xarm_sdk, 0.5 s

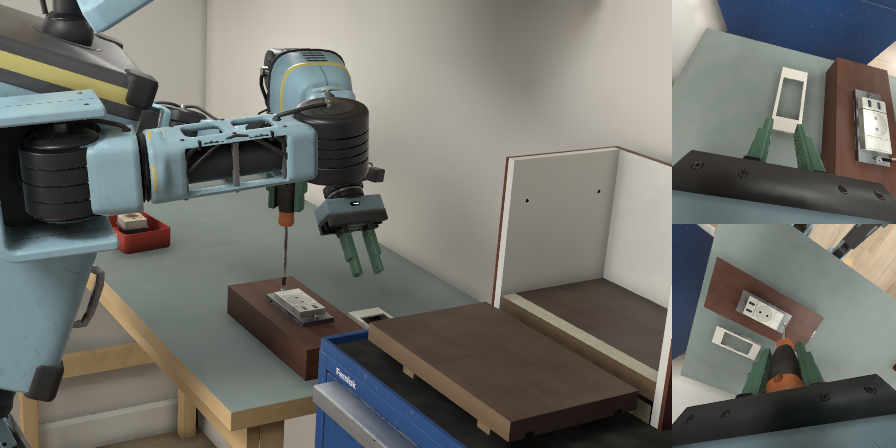R 410 58 214, 1 1 -100, -79 61 0, 33. L 561 77 86, 12 -63 -77, -98 -18 0, 30. Base. Camera -88 -1563 728, 32 90 -31, 95 -32 5
right.set_servo_cartesian([409.7, 57.5, 214.3, -179.8, 0.6, -127.8])
right.set_gripper_position(252)
left.set_servo_cartesian([561.1, 77.4, 85.9, -179.8, -39.8, -79.8])
left.set_gripper_position(230)
base.move(0.0, 0.0, 0.0)

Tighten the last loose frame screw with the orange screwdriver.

right.set_servo_cartesian([408.8, 58.1, 205.1, -179.8, 0.7, -149.7])
right.set_gripper_position(0)
left.set_servo_cartesian([561.1, 77.4, 85.7, -179.8, -39.8, -79.8])
